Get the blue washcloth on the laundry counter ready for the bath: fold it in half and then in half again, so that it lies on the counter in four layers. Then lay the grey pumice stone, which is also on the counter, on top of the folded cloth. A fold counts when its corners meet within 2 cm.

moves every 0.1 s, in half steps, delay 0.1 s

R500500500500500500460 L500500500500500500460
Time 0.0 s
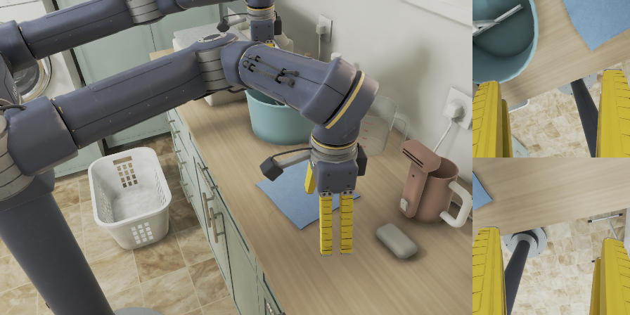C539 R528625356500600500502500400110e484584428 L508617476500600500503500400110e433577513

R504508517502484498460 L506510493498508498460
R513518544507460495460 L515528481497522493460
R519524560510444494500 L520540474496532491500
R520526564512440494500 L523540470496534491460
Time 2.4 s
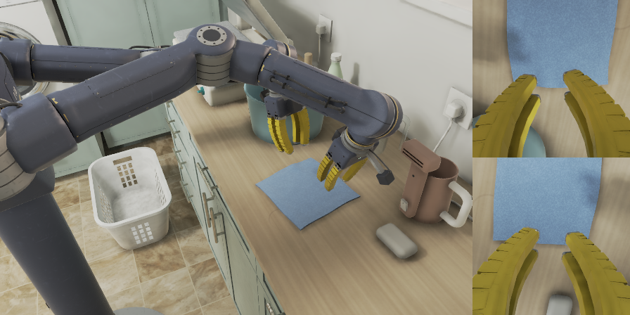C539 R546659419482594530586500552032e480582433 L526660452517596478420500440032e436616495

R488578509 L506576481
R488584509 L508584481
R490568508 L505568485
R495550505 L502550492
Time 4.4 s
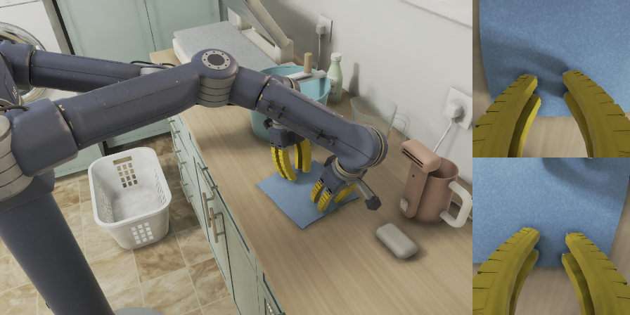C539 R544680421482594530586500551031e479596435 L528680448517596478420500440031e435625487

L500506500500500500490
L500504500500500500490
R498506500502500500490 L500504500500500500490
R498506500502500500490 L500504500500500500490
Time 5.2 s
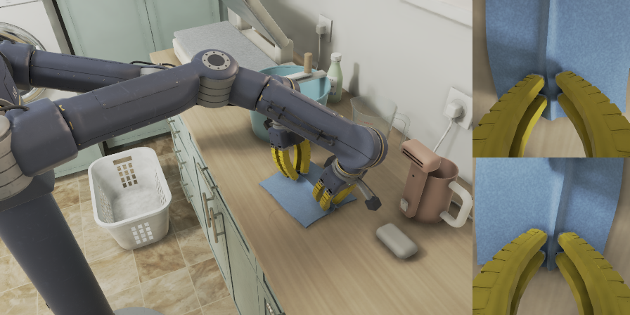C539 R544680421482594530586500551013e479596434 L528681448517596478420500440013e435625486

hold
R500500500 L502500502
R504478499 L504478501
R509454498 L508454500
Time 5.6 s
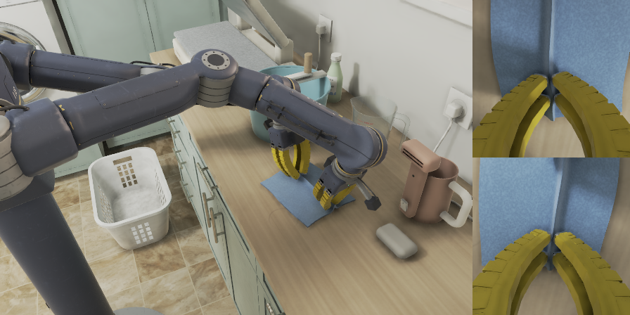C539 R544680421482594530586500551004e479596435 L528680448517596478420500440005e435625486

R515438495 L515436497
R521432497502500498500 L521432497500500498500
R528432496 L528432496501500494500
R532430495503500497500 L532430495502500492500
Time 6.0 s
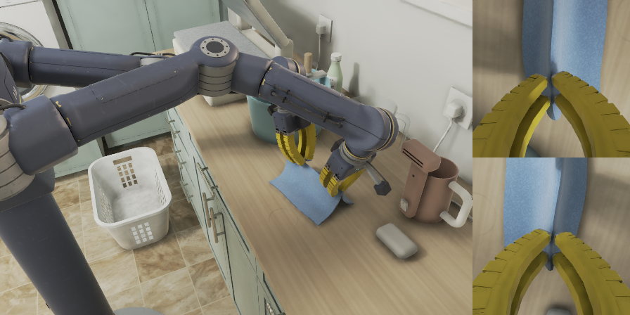C539 R548666420483594531586499551004e480589434 L532666448518596478420502440005e438617485

R536428494503500495500 L536428494502500490500
R534434493503500497500 L534432493502500490500
R519458496 L521458497
R507488497500500498500
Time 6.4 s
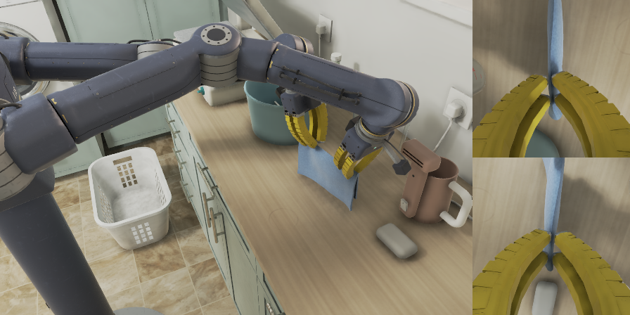C539 R555652419485594532586496551004e483580428 L539652446524595479420507440005e441605479

hold
R500500502
hold
R498502500 L498502500502500498500
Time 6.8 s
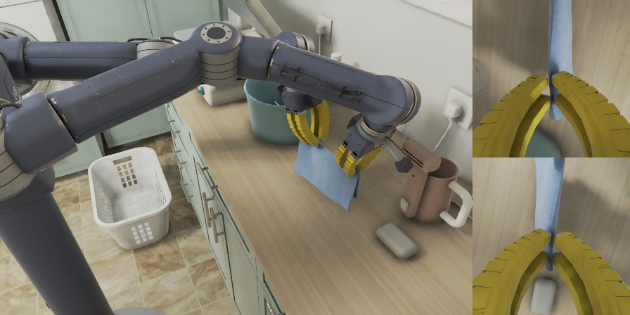C539 R555651419486594532586495551004e483579428 L539651446524595480420507440005e441604478

R484520490505500495500e491494512 L483518492505500495500
R466540480509500488500 L468538480508500494500
R457548474507500485500 L457552474508500492500
R455552471507500487500 L455554471508500492500
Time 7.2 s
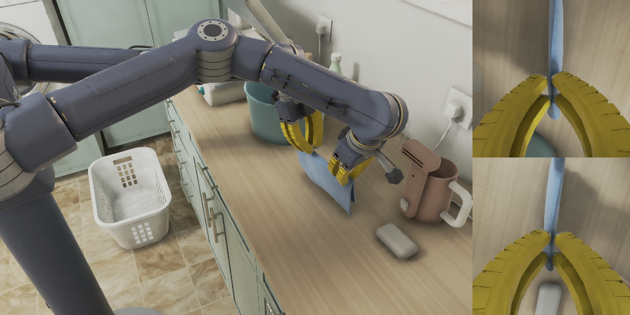C539 R551656417490593536585489551004e481579431 L536656444527595483421512440005e439612484

R455554473507500487500 L453554473506500491500
R457552474507500489500 L455552473507500489500
R457546474504500491500 L456548476506500491500e478546526
R459540472504500493500 L459542474503502495500
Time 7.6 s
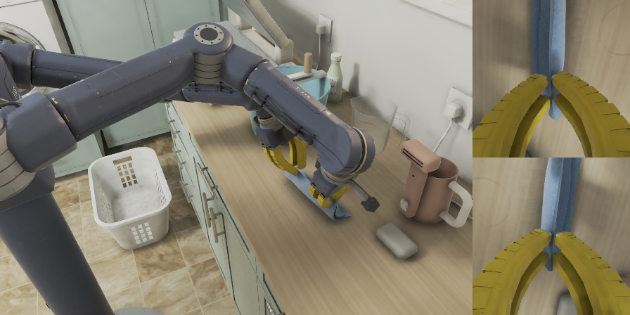C539 R540668410501591542584477550004e478582436 L524669438536593489422523441005e434627492

R459534474503498495500 L461534475503502497500
R460530477 L460530477503500497500
R471520483500500498500 L471520483
R487508493 L487510493
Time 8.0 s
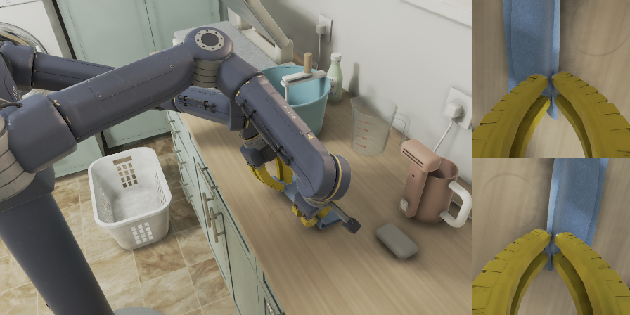C539 R532675405504590543582473550004e477585437 L516675433539592491423528442005e430634495

hold
R500500500500500502500
hold
hold
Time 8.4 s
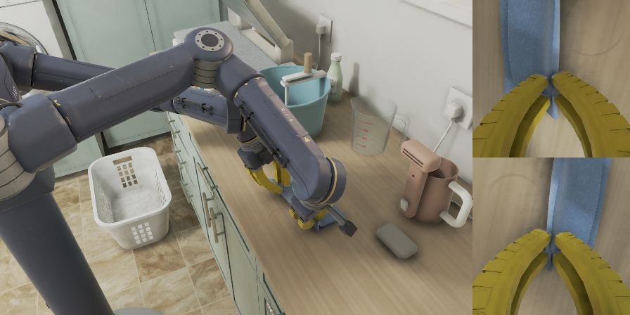C539 R531676404504590543582472549004e477585437 L515676432539592491423527442005e429636495

R502500500 L504500501
R504500501 L509502504
R505502503 L511502507
R505502503 L512502509
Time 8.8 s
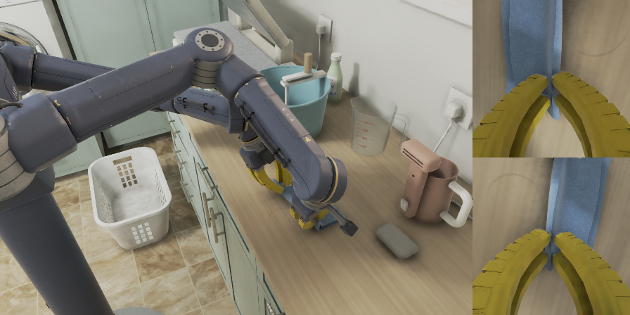C539 R531676404504590543583473549004e477586437 L516677433539592491423527442005e430635495

R505502503 L512502509
R505502503 L511502507
L509502504
hold
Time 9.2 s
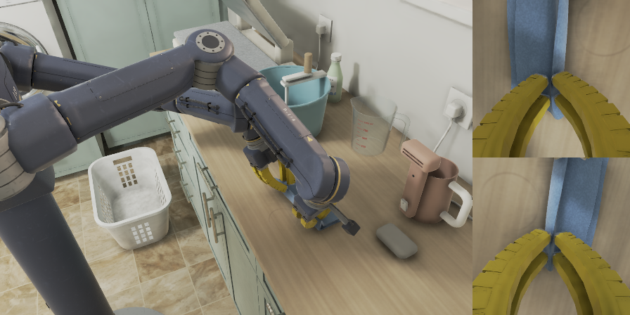C539 R532677405504590543583473549004e477586437 L518677434539592491423527442005e430635494

hold
hold
Re507474489
Re516446475
Re521432464
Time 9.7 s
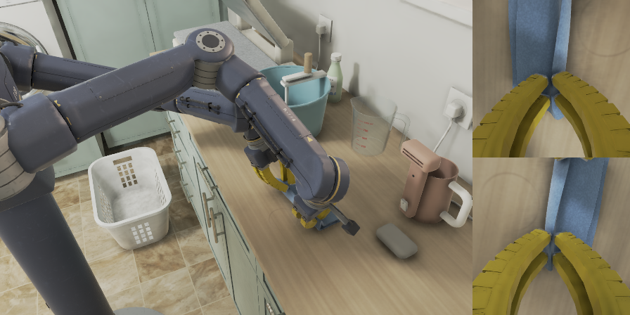C539 R532677405504590543582473549004e478584436 L519677434539592491423527442005e430635494

R500500498e520432457
Re519436453
Re519438451
Re518442447
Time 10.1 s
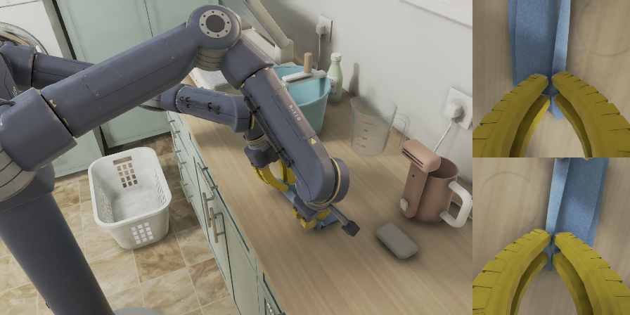C539 R532677405504590544582472549004e482570427 L519677434539592491423527442005e430635494

Re518444440
R500498500500500500540e516450438 L500500500500500500540
R498496500500500500540e508470463 L496500499500500500540
R495496497500500500540e499492496 L495498497500500500540
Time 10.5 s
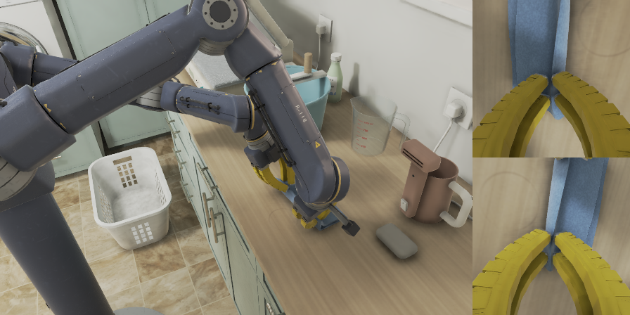C539 R532677405504590544582472549004e486558414 L519677434539592491423527442005e430635494

R493496496500500500540 L495496497500500500540
R495498497500500500540 L495496497500500500540
R498498498500500500540 L497498497500500500540
R498496500500500500537 L498496500500500500532
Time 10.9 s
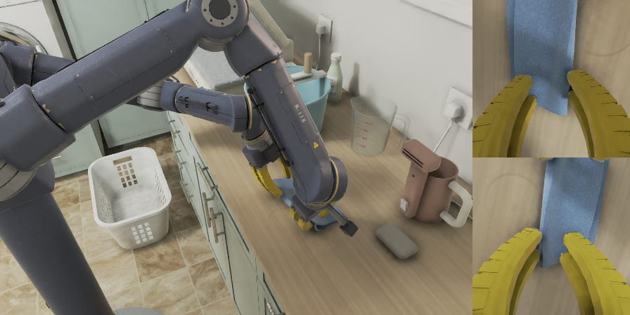C539 R531676404505590544582472549032e486556414 L518677434539592491423527442046e430635495

R498472500 L496474501
R498444500500500502500 L490446508
R499434506496518507500 L473446531497494503500
R501440513491540512500 L454466559494486507500
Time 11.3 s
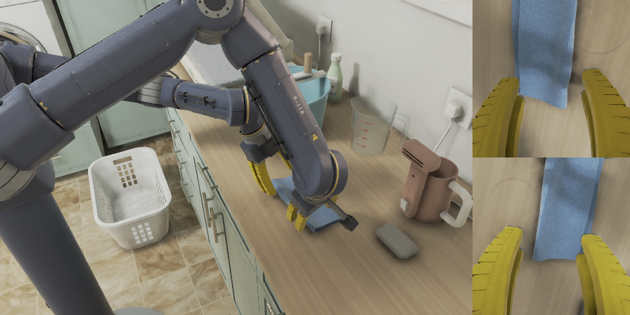C539 R531670404504590544583472549070e484552414 L516671434540591491423528442078e431632497

R501450521488554516500e450482567 L441480579492482508500
R501456523490558518500 L434486583491480510500
R499462520490560518500 L432490583491480510500
R496468520488558518500 L431490585491480510500
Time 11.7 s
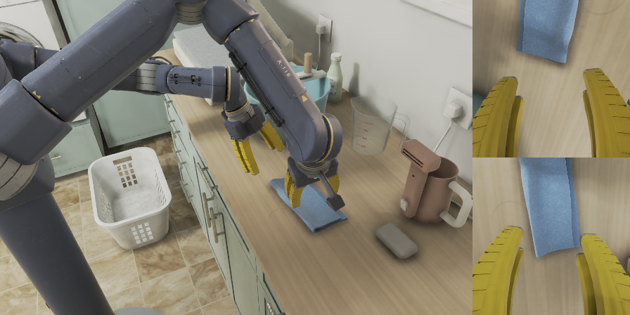C539 R531659407508593536596483522070e474547427 L506665447537593491429522433078e425631514

R494476517488558518500 L431488587491480512500
R496482518490560518500 L431488585491482512500e448488583
R494486517489560520500 L433488585491482510500e443488579
R494486517490558518500 L431490585491480510500e439484578
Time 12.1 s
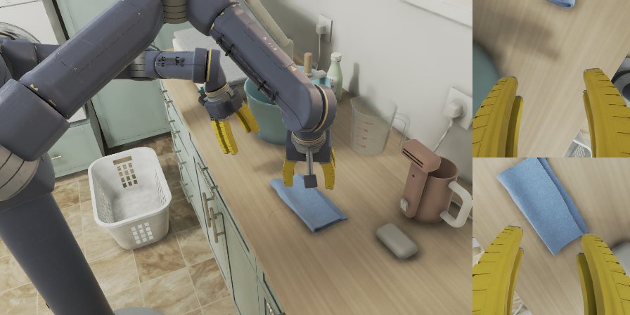C539 R530652412508597523596498472070e464551441 L489662468531594490440512421078e414629534

R494486517490558518500e476524532 L431488585493480513500e436480576
R492484517488560518500e482504516 L434490583493480513500
R492484517488560518500e492484500 L457494556494488509500
R495484515490558518500e497484495 L483498523497496503500
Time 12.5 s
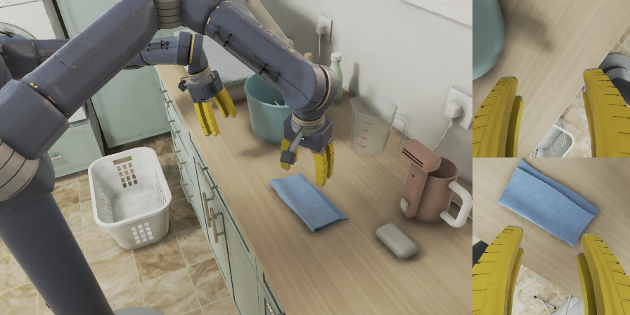C539 R529649416502599512574506433070e459555448 L475659486526596489452503413078e400626550

R498490510493538513500e501492496
R499498504497514505500
hold
R500500500
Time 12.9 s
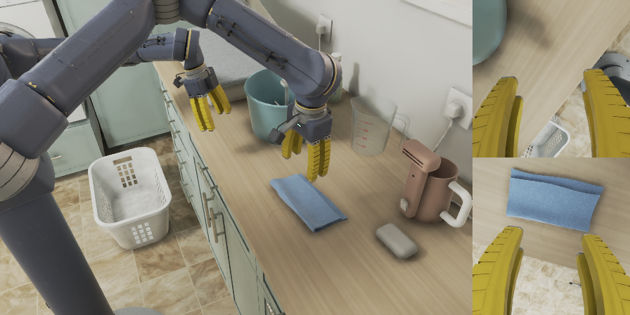C539 R528646418496600507551508415070e458553447 L473659489525596488453501412078e397625553

R500502502
R502534509498502498500
R507576516497504497500e506556518
R508600520495506497500e514556511
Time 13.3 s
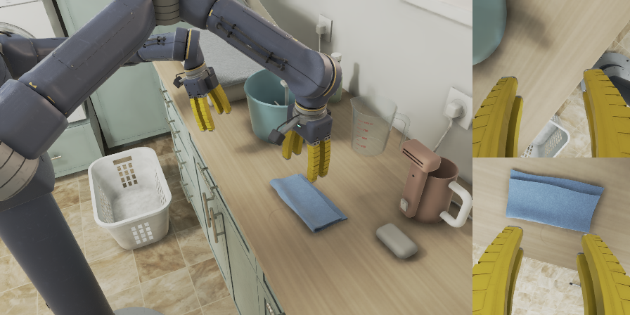C539 R528647418496600506551507414070e458555448 L473659489525596488453501412078e397625553

R508602520493506496500e512556509
R508594518493506494500e508562512
R506584518495504495500
R504564511497502497500
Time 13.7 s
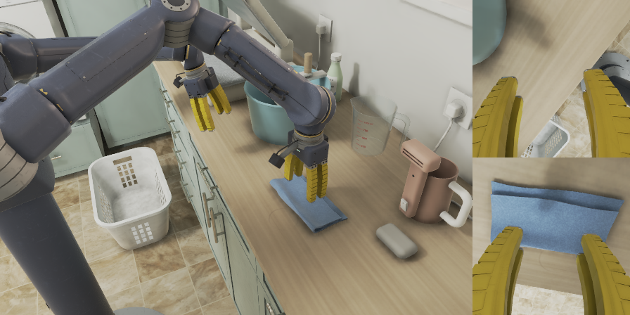C539 R530671423498600501547502412070e461568451 L473659489525596488453501412078e397625552

R501544504498502498500
R502524500
hold
hold
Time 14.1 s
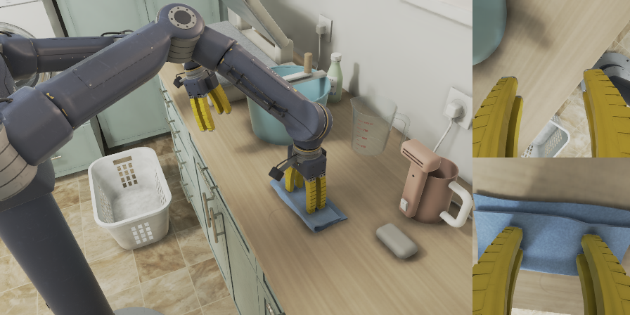C539 R530680424500600500546500411070e462577452 L473659489525596488453501412078e397625552

R500508500500500500460
R500508500500500500490
R500506500500500500490
R500506500500500500490
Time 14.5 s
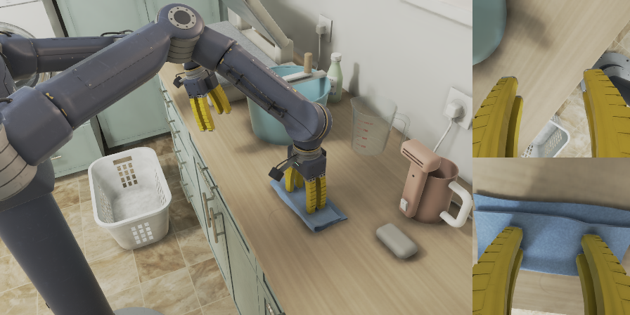C539 R530681424500600500546500411070e462577452 L473659489525596488453501412078e397625553

R498506500500500500490
R498506500500500500490
R498506500500500500490
R500506500500500500490
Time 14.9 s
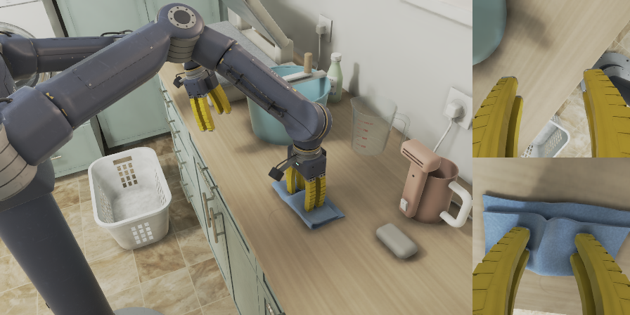C539 R530680424500600500546500411053e462577452 L473659489525596488453501412078e397625553

R500506500500500502490
R498506500500500502490
R498506500500500500490
R498506500500500500490
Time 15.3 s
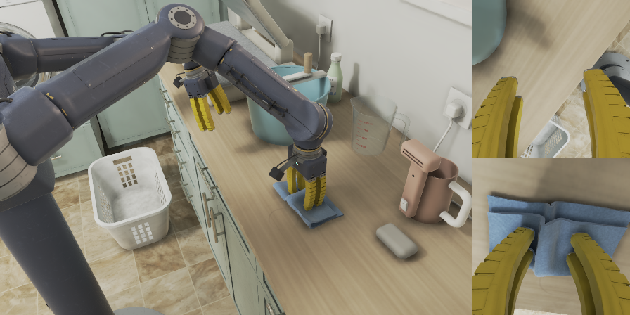C539 R530680424500600500546500411044e462577452 L473659489525596488453501412078e397625553

R498508500500500500490
R500508500500500500490
R498506500500500500490
R498504500500500500490
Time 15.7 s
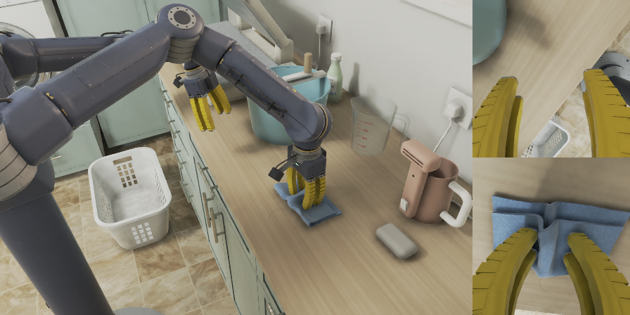C539 R530681424500600500546500411035e462577452 L473659489525596488453501412078e397625553

R497484505500500502490e498478498
R493460511502498502490e498448489
R490446516509498504490e502434484
R486446524516500510491
